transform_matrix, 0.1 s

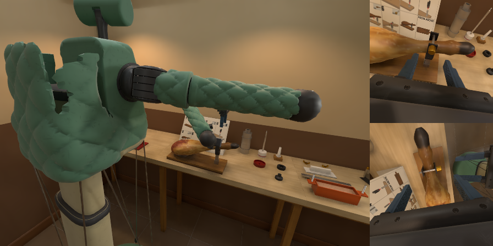R 634 -364 345, 0 1 -100, -99 -14 0, 92. L 539 -357 233, 86 12 -49, 13 -99 0, 55. Base. Camera -400 -709 695, 80 50 -32, 54 -84 3
right matrix: 0.144 -0.990 -0.002 0.634 -0.990 -0.144 0.006 -0.364 -0.006 0.001 -1.000 0.345; gripper: 0.092
left matrix: 0.489 0.134 0.862 0.539 0.063 -0.991 0.119 -0.357 0.870 -0.004 -0.493 0.233; gripper: 0.055
base: 0.000 0.000 0.000

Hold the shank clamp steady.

done
